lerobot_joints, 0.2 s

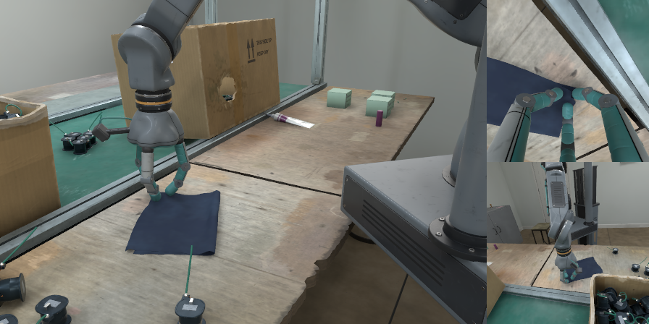R joints -59 49 93 -11 43 75, 342 466 780, 1 0 -100, 89 -46 0, 18, tips 0 -17 147, 15 8 147, -15 9 147. Torso joints 466. Camera -405 523 1115, 90 -26 -36, -27 -96 0
{"j1.pos": -58.9, "j2.pos": 49.4, "j3.pos": 93.1, "j4.pos": -11.4, "j5.pos": 43.1, "j6.pos": 75.0, "grip.pos": 13, "thumb_x.pos": 0.0, "thumb_y.pos": -17.2, "thumb_z.pos": 146.8, "index_x.pos": 14.8, "index_y.pos": 8.4, "index_z.pos": 146.6, "middle_x.pos": -15.0, "middle_y.pos": 8.6, "middle_z.pos": 146.9, "t1.pos": 465.9}

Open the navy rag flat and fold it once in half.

{"j1.pos": -59.2, "j2.pos": 46.1, "j3.pos": 93.5, "j4.pos": -12.4, "j5.pos": 46.6, "j6.pos": 74.3, "grip.pos": 37, "thumb_x.pos": 0.0, "thumb_y.pos": -38.2, "thumb_z.pos": 146.8, "index_x.pos": 32.8, "index_y.pos": 19.4, "index_z.pos": 146.6, "middle_x.pos": -33.0, "middle_y.pos": 18.6, "middle_z.pos": 146.9, "t1.pos": 466.0}
